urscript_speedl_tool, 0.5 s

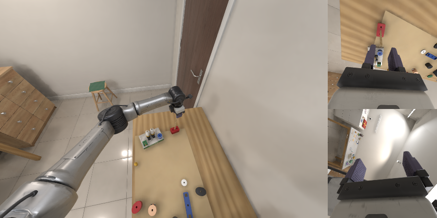R 83 -156 -465, -81 20 -56, 15 -84 -52, 94. L 90 573 427, 13 99 5, 37 0 -93, 34. Base. Head 25 51. Camera 832, 0 78 63, 100 0 0

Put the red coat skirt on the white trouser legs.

speedl(in_tool([0.000, 0.000, 0.000, 0.00, 0.00, 0.00]), a=5) # right
rq_move(0) # right
speedl(in_tool([-0.003, -0.004, 0.020, 0.00, 0.00, -0.02]), a=5) # left
rq_move(163) # left
set_base([0.000, 0.000, 0.000])
set_head([0.00, 0.00])
